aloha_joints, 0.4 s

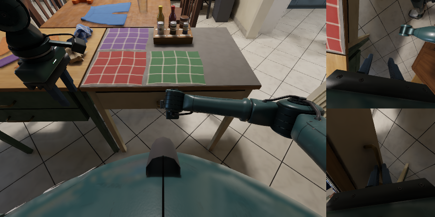R joints 59 20 -89 93 -154 75 -9, 521 -33 662, 57 1 -82, -82 -2 -57, 10. L joints 79 62 -66 120 92 -105 -33, 385 260 881, 0 0 -100, -100 0 0, 44. Torso joints 259. Base. Head 0 52. Camera 105 0 1180, 61 0 -79, 0 -100 0
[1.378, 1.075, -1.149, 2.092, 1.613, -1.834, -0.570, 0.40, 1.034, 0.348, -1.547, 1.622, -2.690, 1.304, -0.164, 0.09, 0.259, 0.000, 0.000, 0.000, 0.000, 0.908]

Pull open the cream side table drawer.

[1.378, 1.075, -1.149, 2.094, 1.613, -1.834, -0.569, 0.40, 1.004, 0.383, -1.561, 1.768, -2.695, 1.397, -0.101, 0.05, 0.259, 0.000, 0.000, 0.000, 0.001, 0.908]
